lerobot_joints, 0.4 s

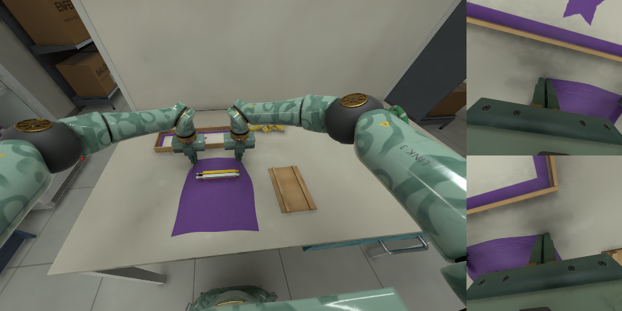R joints 97 8 -115 59 -101 79 -152, 589 -70 813, 1 0 -100, 0 -100 0, 2. L joints 94 15 -107 63 -111 84 -156, 592 112 813, 0 0 -100, 0 -100 0, 2. Torso joints 277. Base. Head -6 49. Camera 168 -7 1309, 66 -6 -75, -10 -100 0
{"right_j1.pos": 97.4, "right_j2.pos": 7.7, "right_j3.pos": -115.1, "right_j4.pos": 59.4, "right_j5.pos": -101.3, "right_j6.pos": 78.6, "right_j7.pos": -152.1, "right_grip.pos": 2, "left_j1.pos": 94.1, "left_j2.pos": 14.9, "left_j3.pos": -107.2, "left_j4.pos": 62.7, "left_j5.pos": -110.8, "left_j6.pos": 83.7, "left_j7.pos": -155.8, "left_grip.pos": 2, "t1.pos": 276.8, "forward.pos": 0.0, "left.pos": 0.0, "turn_left.pos": 0.0, "pan.pos": -5.6, "tilt.pos": 48.7}

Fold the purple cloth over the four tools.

{"right_j1.pos": 98.4, "right_j2.pos": 8.6, "right_j3.pos": -115.2, "right_j4.pos": 62.3, "right_j5.pos": -102.3, "right_j6.pos": 77.8, "right_j7.pos": -149.7, "right_grip.pos": 3, "left_j1.pos": 94.8, "left_j2.pos": 16.3, "left_j3.pos": -107.3, "left_j4.pos": 66.3, "left_j5.pos": -112.1, "left_j6.pos": 82.6, "left_j7.pos": -152.8, "left_grip.pos": 3, "t1.pos": 276.5, "forward.pos": 0.0, "left.pos": 0.1, "turn_left.pos": 0.0, "pan.pos": -5.5, "tilt.pos": 48.7}
